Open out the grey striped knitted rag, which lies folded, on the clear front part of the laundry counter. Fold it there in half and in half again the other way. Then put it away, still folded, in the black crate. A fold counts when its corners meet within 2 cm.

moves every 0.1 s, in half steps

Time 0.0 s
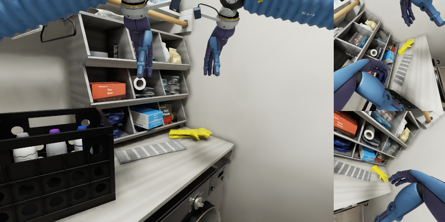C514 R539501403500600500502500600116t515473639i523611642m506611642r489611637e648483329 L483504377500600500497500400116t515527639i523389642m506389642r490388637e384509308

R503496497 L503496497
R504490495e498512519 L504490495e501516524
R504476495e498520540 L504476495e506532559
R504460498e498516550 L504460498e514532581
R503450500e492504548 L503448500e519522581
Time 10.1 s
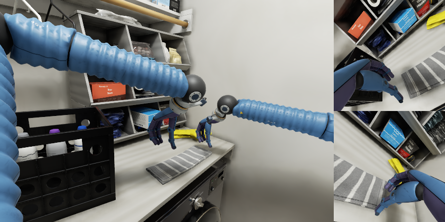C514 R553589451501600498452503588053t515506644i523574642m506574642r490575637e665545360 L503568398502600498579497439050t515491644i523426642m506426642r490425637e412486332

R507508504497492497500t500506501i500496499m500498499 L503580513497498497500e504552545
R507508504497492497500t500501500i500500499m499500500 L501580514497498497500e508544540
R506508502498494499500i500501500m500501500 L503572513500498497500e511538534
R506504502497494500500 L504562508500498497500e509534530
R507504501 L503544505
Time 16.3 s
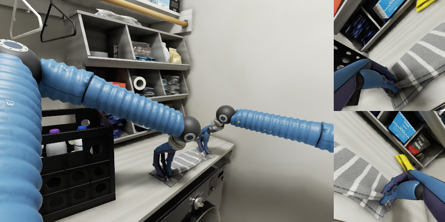C514 R555602454503600495445506584003t514529644i524547642m506547643r490544639e664552361 L505602402504600496578494437003t514471644i523455643m506452642r490458638e414503346

hold
R501476498502500501500 L500476497502500501500
R500452500505500504500 L497452497503500503500
R497422500506500505500 L493422499506500505500e499466479
R494404501506500508500 L489404501509500508500e500456472
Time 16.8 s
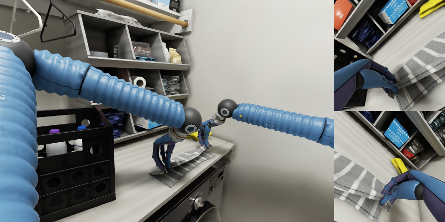C514 R554591454501600498445502584003t514529644i524547643m506547643r490544639e665549361 L503591403502600499578498437003t514471644i523455643m505452642r490458638e413499343

R485396511510500510500 L481396510511500509500e500456469
R475404524512500510500 L468402523510500510500e496466471
R461416538512498510500 L455414538511498512500e493474474
R452428549511500512500 L448428548511498512500e492482478
R444436555511500512500 L440436554511496512500e490488481
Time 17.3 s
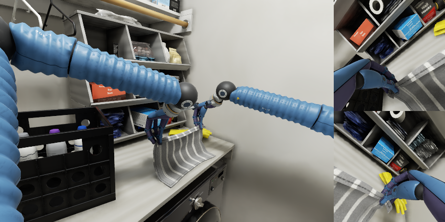C514 R545569464491599507446489583003t514529644i524547643m506547643r490544639e658542363 L493569412492599509578512438003t514471644i523454643m505452642r490458638e411489334

R442440558514500511500 L437442557514496511500e490490484
R440444557514500511500 L437446557514496511500e492492488
R440448557514500511500 L437446557514498511500e492496491
R442450558514500511500 L437448557514498511500e495498493
R445452558514500511500 L442452556514496511500
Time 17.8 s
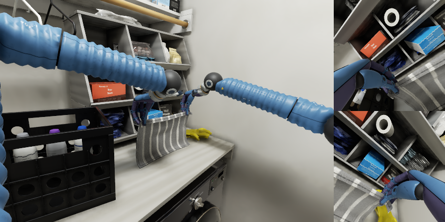C514 R528556481481596518447474581003t514529644i524547643m506547643r490544639e640539369 L475555429482596520578526443003t514471644i523454643m505452642r490458638e407487329

R454458550512502510500 L451460547511496512500
R464468538509502508500 L461466538508498509500
R477476525506500505500 L474474525506500505500
R489482514505500504500 L486482514505500504500
R497488503 L495490503
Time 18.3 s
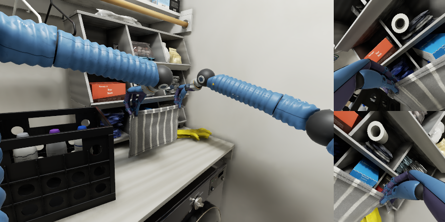C514 R519550490476594523449467580003t514529644i524548643m506547643r490544639e628538372 L466549438477594524577533446003t514471644i523454643m505452643r490458638e407486328

R501494498
hold
hold
hold
hold
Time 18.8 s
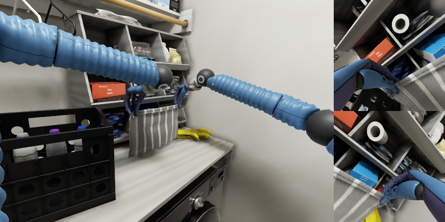C514 R519550490476594524449467579003t514529644i524548643m506547643r490544639e627537372 L466549438476594525577534446003t514471644i523454643m505452643r490458638e407487328

hold
hold
hold
hold
hold
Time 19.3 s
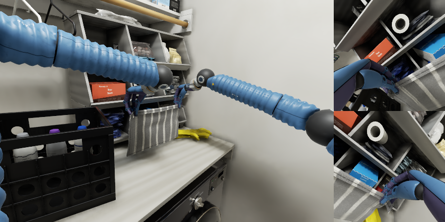C514 R519550490476594524449467579003t514529644i524548643m506547643r490544639e627537372 L466549438476594525577534446003t514471644i523454643m505452643r490458638e407487328

L503496497
hold
hold
hold
hold
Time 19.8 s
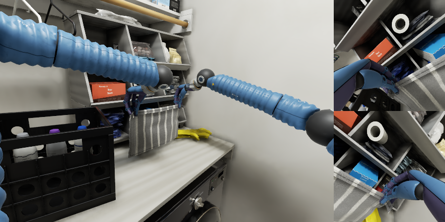C514 R519550490476594524449467579003t514529644i524548643m506547643r490544639e627538372 L466549438476594525577534446003t514471644i523454643m505452643r490458638e407487328

hold
hold
hold
hold
hold
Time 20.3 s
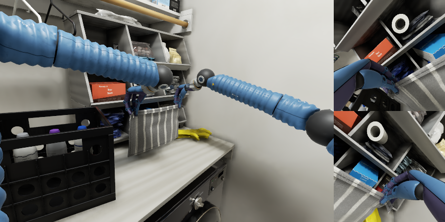C514 R519550490476594524449467579003t514529644i524548643m506547643r490544639e627538372 L466549438476594525577534446003t514471644i523454643m505452643r490458638e407487328

hold
hold
hold
hold
hold
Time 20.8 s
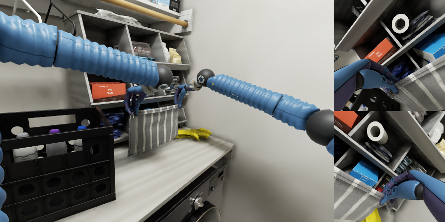C514 R519550490476594524449467579003t514529644i524548643m506547643r490544639e627538372 L466549438476594525577534446003t514471644i523454643m505452643r490458638e407487328

hold
hold
hold
hold
hold
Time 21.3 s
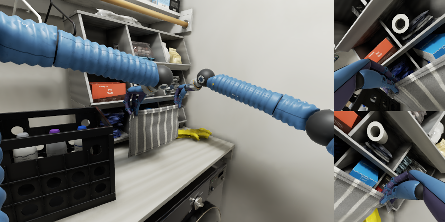C514 R519550490476594524449467579003t514529644i524548643m506547643r490544639e627538372 L466549438476594525577534446003t514471644i523454643m505452643r490458638e407487328

hold
hold
R516510484498500499500 L514512483498500499500e506502508
R530528470495500496500 L528528469497500495500e508506512
R546546457492500494500 L544544456494500492500e507512516
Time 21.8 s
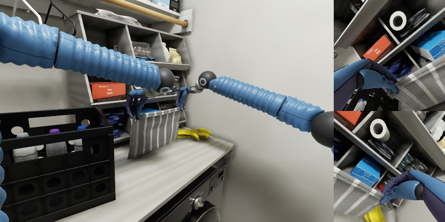C514 R522553487477595523449469580003t514529644i524548643m506547643r490544639e632539371 L468552435478595524578532445003t514471644i523454643m505452643r490458638e407486328

R552556449490500490500 L552554449489500491500e508518522
R554562446489500488500 L552562447488500490500e505522525
R553562448488500490500 L550564448489500488500e507524526
R552564447486500489500 L549564447487500487500e507524526
R552568447486498486500 L549566447486500486500e510526529
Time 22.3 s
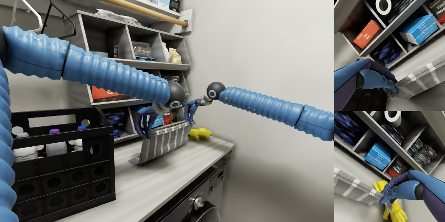C514 R536572472487598512446483583003t514529644i524547643m506547643r490544639e647543368 L483571420488598513580517443003t514471644i523454643m505452642r490458638e408491332

R552566447486498486500 L550566448486500486500
R552564449485500487500 L549564450486500489500
R547560453486500489500 L545560454486500489500
R541554459488500490500 L540556458489500488500e511526527
R536552462489500488500 L535550464490500490500
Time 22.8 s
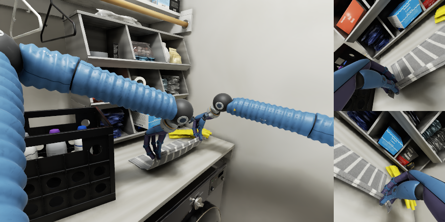C514 R548588461498600501445498583003t514529644i524547643m506547643r490544639e658547364 L495588408499600503581503442003t514471644i523455643m505452642r490458638e409497338

R532550464489500488500 L531548466489500491500
R531550466489500491500 L529548467488500490500
R531548469489500491500 L528548469490500490500
R526540475492500491500 L523540475492500491500e508524519
R519528480495500493500 L518528481495500493500
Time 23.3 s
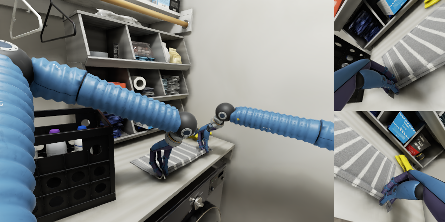C514 R555601453506600493445509583003t514529644i524547643m506547643r490544639e663550362 L502600401506600494581491442003t514471644i523455643m505452642r490458638e411503343

R511512486497500497500 L510512488497500497500
L504502493498500499500
hold
hold
R501498498t504542492 Lt504459492i494521488
Rt502528497i497489493m499497496r500505500 Lt503472497i497510493m500504496r499493501
